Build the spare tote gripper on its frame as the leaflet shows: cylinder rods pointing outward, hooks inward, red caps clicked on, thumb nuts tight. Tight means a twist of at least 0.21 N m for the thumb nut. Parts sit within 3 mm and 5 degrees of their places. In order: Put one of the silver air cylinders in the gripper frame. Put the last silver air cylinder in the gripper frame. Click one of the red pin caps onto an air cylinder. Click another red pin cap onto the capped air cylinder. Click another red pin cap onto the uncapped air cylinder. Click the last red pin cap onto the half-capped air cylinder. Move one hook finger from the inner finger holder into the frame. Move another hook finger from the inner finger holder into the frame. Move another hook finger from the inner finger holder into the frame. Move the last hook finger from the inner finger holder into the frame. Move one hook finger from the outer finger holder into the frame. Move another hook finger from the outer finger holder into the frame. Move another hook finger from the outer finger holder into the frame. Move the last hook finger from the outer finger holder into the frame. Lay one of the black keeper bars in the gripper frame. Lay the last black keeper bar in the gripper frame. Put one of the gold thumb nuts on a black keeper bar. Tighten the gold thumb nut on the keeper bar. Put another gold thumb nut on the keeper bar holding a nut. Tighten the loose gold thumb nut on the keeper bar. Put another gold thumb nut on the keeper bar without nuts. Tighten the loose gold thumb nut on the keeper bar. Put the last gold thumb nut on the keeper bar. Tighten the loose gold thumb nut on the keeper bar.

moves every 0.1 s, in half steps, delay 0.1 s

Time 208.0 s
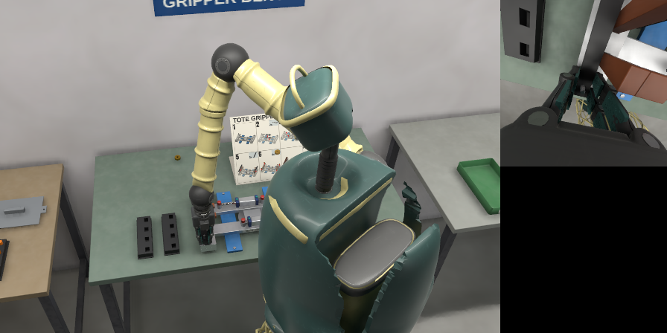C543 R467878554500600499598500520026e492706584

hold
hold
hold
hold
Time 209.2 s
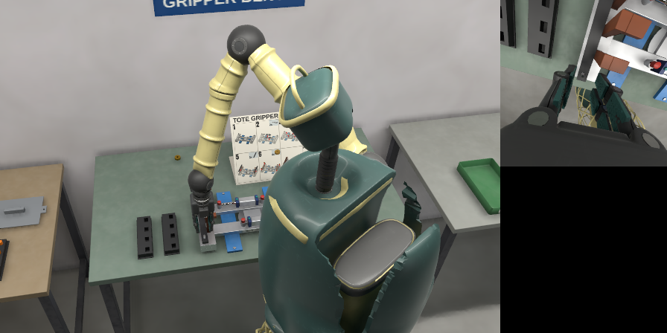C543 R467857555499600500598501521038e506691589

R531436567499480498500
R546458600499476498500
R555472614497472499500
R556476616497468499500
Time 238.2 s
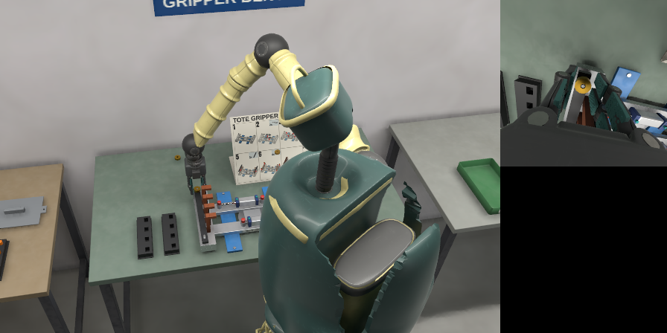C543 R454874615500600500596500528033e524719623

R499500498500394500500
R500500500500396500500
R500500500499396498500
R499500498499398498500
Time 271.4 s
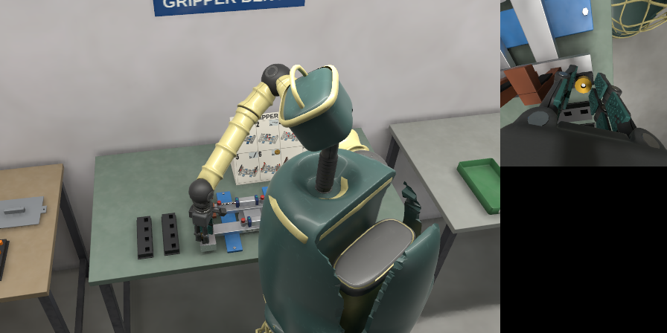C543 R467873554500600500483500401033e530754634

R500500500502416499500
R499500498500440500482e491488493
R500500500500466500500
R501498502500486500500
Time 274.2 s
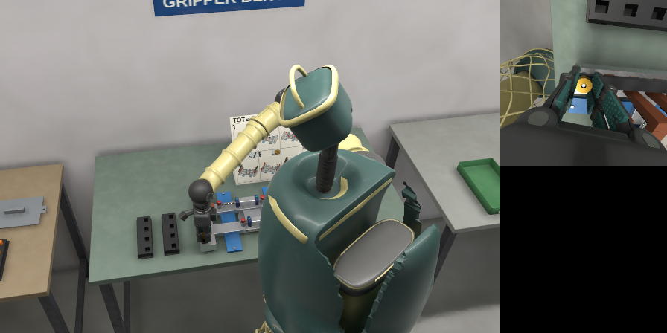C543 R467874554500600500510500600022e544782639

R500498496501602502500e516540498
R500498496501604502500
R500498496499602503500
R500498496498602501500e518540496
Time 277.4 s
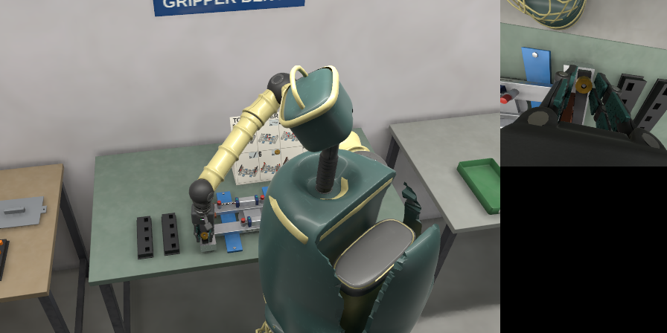C543 R467874554500600500401500485033e536765637

R500500500500400500500e487470494
R500498500502400499500
R500498500502400499500e484470491
R500500500501400497500
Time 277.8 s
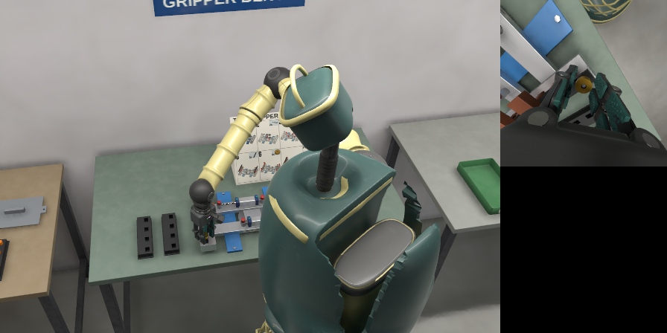C543 R467873554499600500440500420033e533758636

R499500498499400498500e483472489
R498498501500398500500
R502500499500400500500e485474489
R500498500502418499500
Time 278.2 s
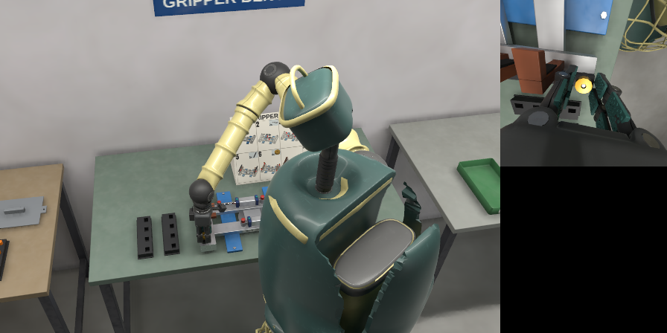C543 R467874554499600500513500401033e529752634

R500500500501442497482
R500500500499468498500e497496497
R500498500500488500500
hold
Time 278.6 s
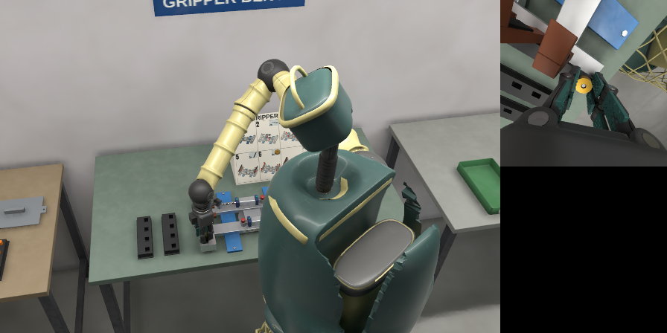C543 R467874554500600500548500412023e527748632

hold
hold
R500498500500544500500
R500498500500588500500e515526511
R500498500501602502500
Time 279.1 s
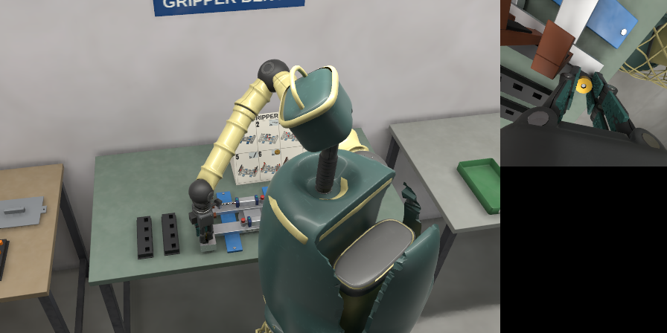C543 R467874554500600500537500407023e527749632

R502498499501600502500
R500498500501602502500e517528511
R500498500501602502500
R500498500501600502500e516532509
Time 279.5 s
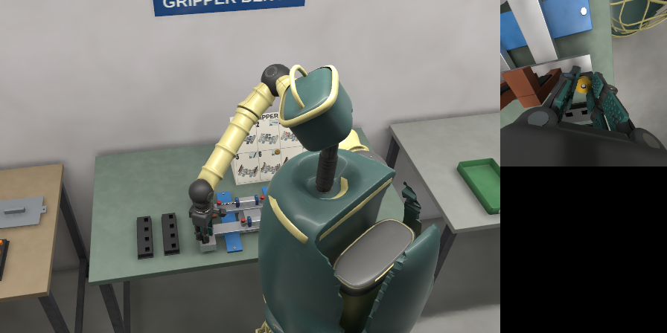C543 R467874554500600500461500408023e531756635

R500498500501600502500
R502498499499602503500
R502498499499602503500e520536508
R501498497501600502500
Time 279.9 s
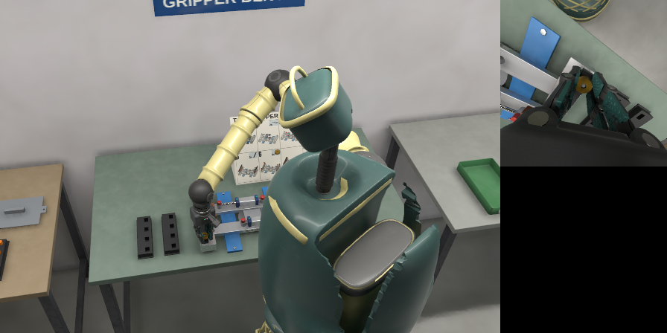C543 R467874554500600500408500461023e534762636

R501498497499600503500e520536508
R501498497499602503500
R501498497499602503500e519534506
R501498497501602502500
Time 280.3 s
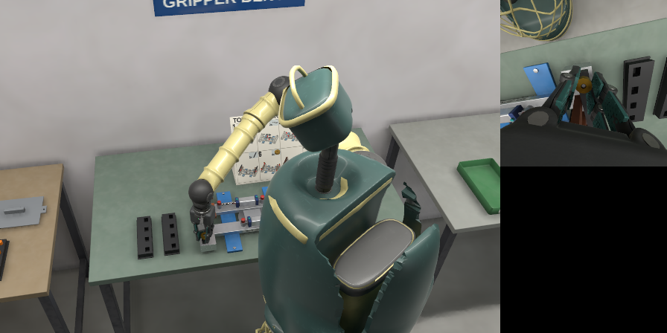C543 R467874554500600500407500536023e538770638

R501498497501600502500e518540504
R501498497501602502500
R501498497499604503500
R501498497499604503500e520538501
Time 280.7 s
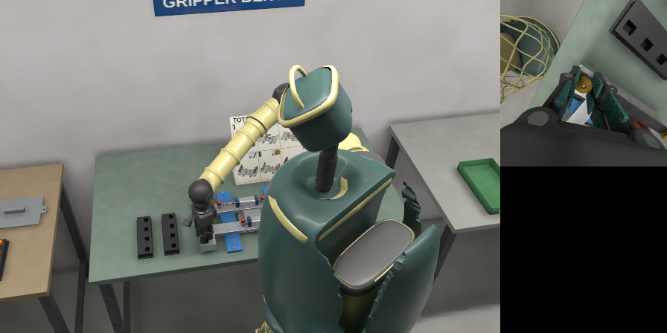C543 R467874554500600500460500591023e542778639

R501498497501606502500
R501498497500608500500e516542498
R500498496500606500500
R500498496501606502500
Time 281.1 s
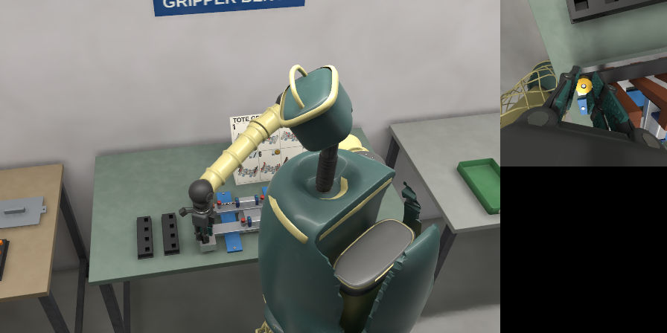C543 R467874554500600500538500592022e545786639

R500498496501606502500e518544496
R500498496499604503500
R500498496499606503500
R500498496499602503500e517540494
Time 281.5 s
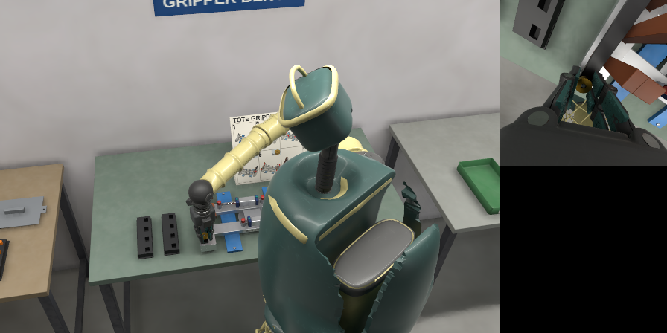C543 R467874554500600501593500536022e549795638

R500498496499582503500
R500498496499552503514
R500498496498528501510
hold
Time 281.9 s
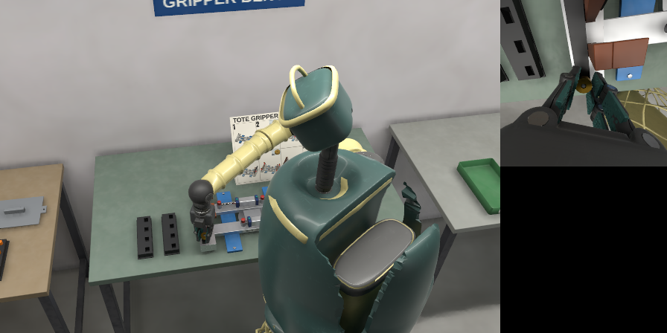C543 R467874554500600500597500476022e551802637

hold
R499500498501494502500
R499500498500460500500e494488502
R499500498500418500500
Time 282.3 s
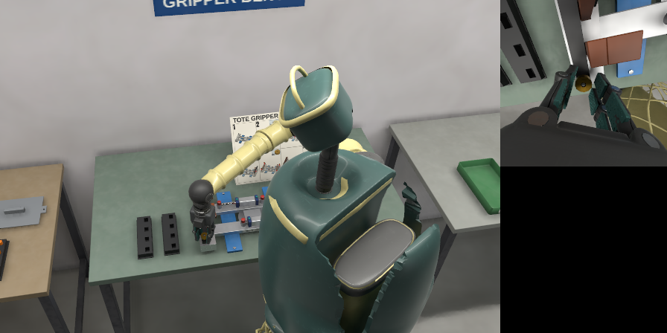C543 R467874554500600500597500474033e552802637

R500500500500398500500e486460507
R500498500500394500500
R500498500500394500500e485460506
R500500500500394500500
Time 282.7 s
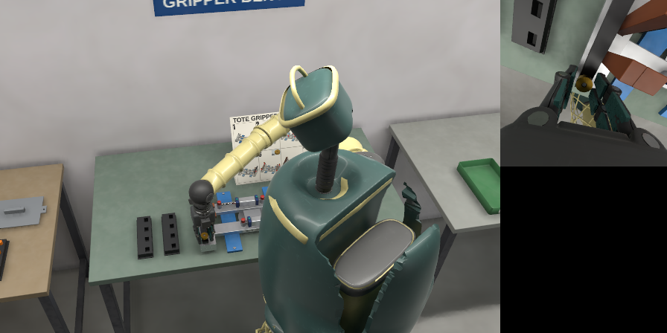C543 R467874554500600500591500542033e549794638

R500500500501394497500e482462503
R498498501502394499500
R500498500500394500500e485462501
R502498499499394498500
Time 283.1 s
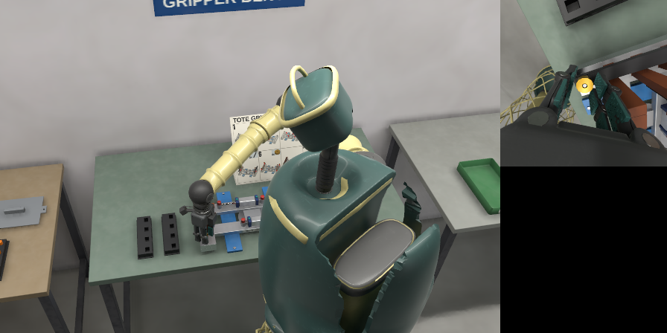C543 R467874554500600500532500595033e545785639

R500498500499394498500e485462501
R498500501500396500500
R500500500500394500500e484464497
R500498500499396498500
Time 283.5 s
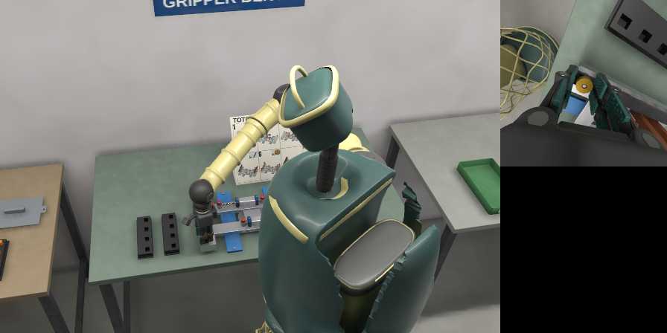C543 R467874554500600500453500588033e541777639

R500498500501398497500e483470496
R500500500502398499500
R500500500500400500500
R500498500499400498500e485468495
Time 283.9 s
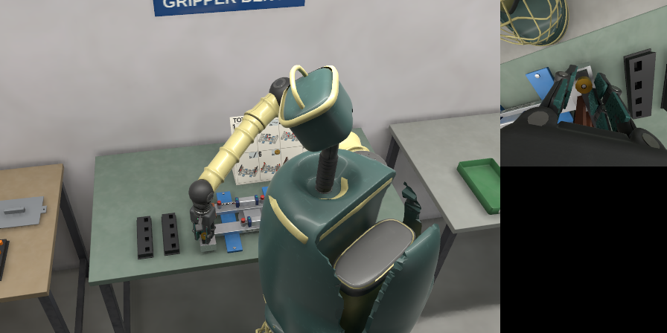C543 R467874554500600500404500529033e537769638

R500498500499400498500
R500500500500400500500
R500500500500400500500e485464493
R500500500501398497500e481472490
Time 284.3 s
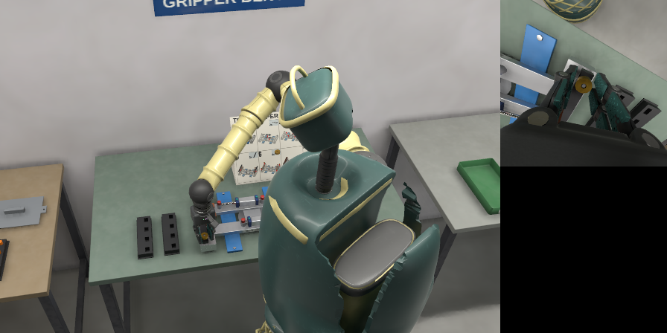C543 R467874554500600500411499454033e534762636

R500498500502398499500
R499498498500398500500e483470489
R500500500499400498500
R500498500499400498500e486470490
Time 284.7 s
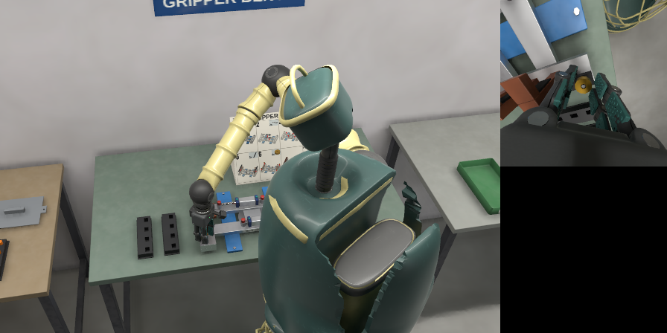C543 R467874554500600500469500405033e530755634

R500498500502402499500
R500500500500422500500e488482490
R500500500500448500482
R500498500500474500500
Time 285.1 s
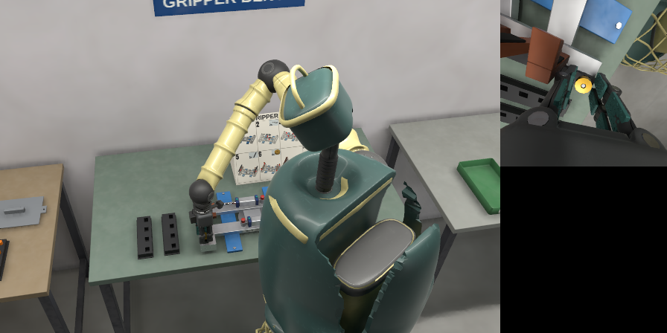C543 R467874554500600500538500407033e527749632

R500498500500492500500
hold
hold
hold
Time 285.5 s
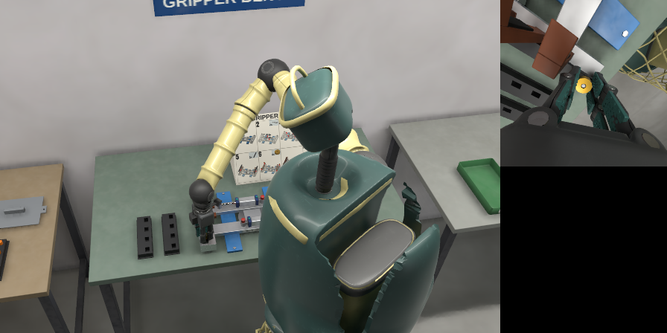C543 R467874554500600500549500413023e527748632

R500500500500544500500
R500500500500586500500e512528508
R500500500500598500500
R500500500500602500500e518532513
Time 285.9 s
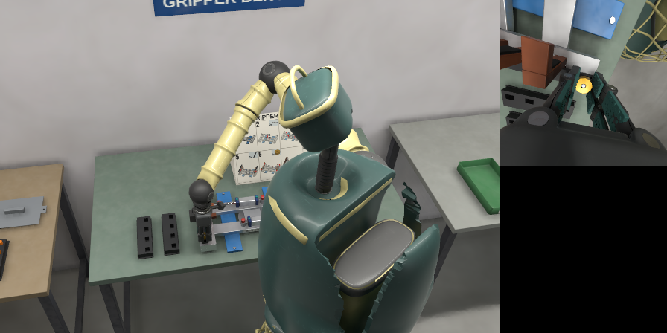C543 R467874554500600500509500400023e528750633

R500500500501602502500
R500500500501600502500e517530511
R500500500500600500500
R500500500499602503500e519536510
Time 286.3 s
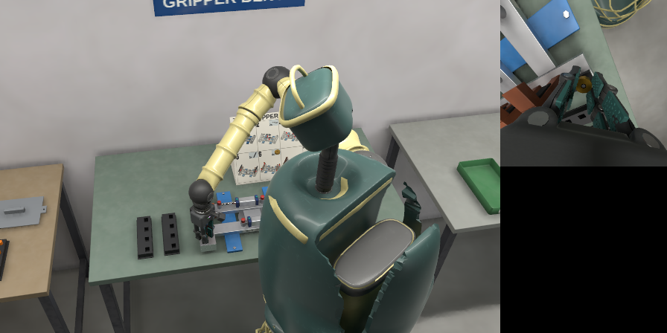C543 R467874554500600500437500422023e531757635

R500500500499602503500
R500500500499600503500e517536506
R500500500500600500500
R501500497501600502500e515534505
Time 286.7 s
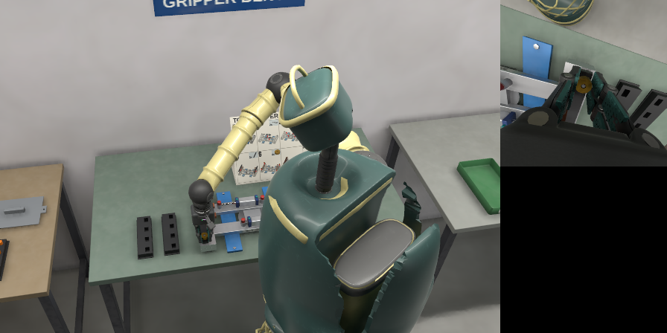C543 R467874554500600500401500488023e535764637

R501500497501602502500
R501500497499604503500e519536506
R501500497499604503500
R501500497499604503500e521538505
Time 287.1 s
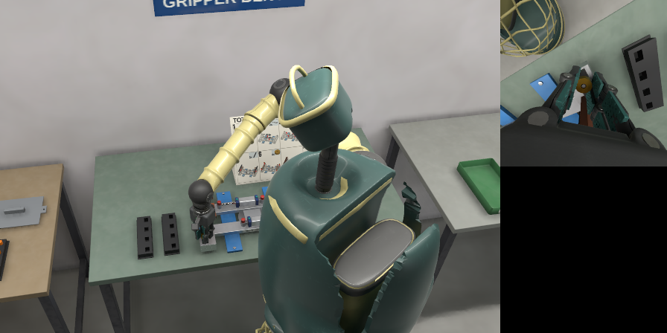C543 R467874554500600500421500562023e538772638

R501500497499606503500
R501500497501604502500e518540502
R501500497500606500500
R501500497498606501500e519542499
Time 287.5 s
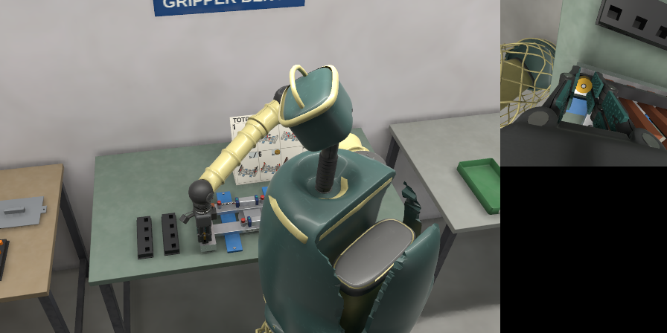C543 R467874554500600500490500599023e542780639

R501500497501604502500
R500500496501604502500e516542498
R500500496499606503500
R500500496499606503500
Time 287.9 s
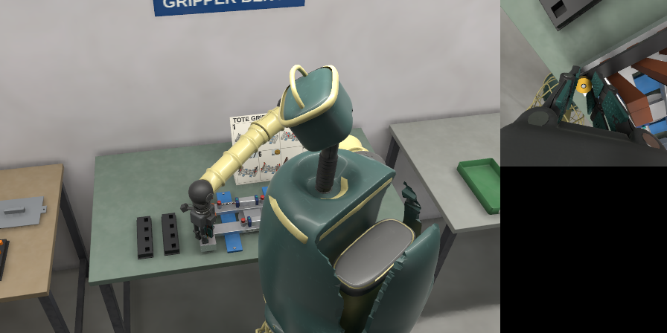C543 R467874554500600501565499576023e546788638

R500500496498604501500e519544495
R500500496498606501500
R500500496499602503500
R500500496499578503500e515534494
